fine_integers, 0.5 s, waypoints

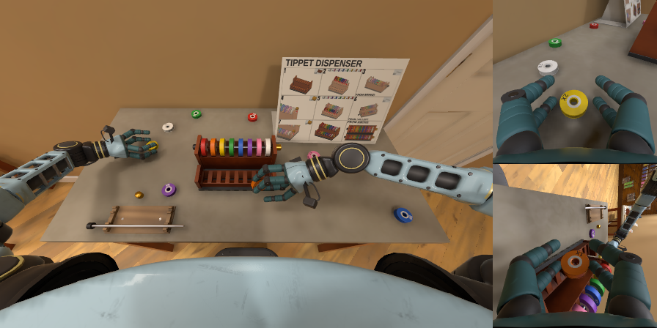R 304 -45 118, -11 83 -55, 13 56 82, 40, tips 19 -28 131, 19 28 131, -19 28 131, -19 -28 131. L 539 385 33, 53 -76 -38, -82 -57 0, 57, tips 19 37 131, 19 -36 131, -19 -36 131, -19 37 131. Base. Head 0 58. Camera 121 1 542, 53 0 -85, 0 -100 0
30373,-4452,11782,-939,-26299,-14052,3970,1852,-2807,13120,1857,2783,13112,-1857,2834,13059,-1857,-2845,13084,53916,38546,3270,19959,-10418,13463,5689,1862,3665,13087,1857,-3644,13079,-1857,-3643,13082,-1857,3697,13095,0,0,0,13,10138

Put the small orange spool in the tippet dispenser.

32539,-319,13039,6785,-29662,-11953,4006,1853,-2825,13065,1857,2807,13085,-1857,2262,12927,-1857,-2145,12984,53932,38550,3273,19952,-10414,13465,5725,1862,3672,13090,1857,-3677,13081,-1857,-3679,13084,-1857,3756,13096,0,3,-1,15,10136
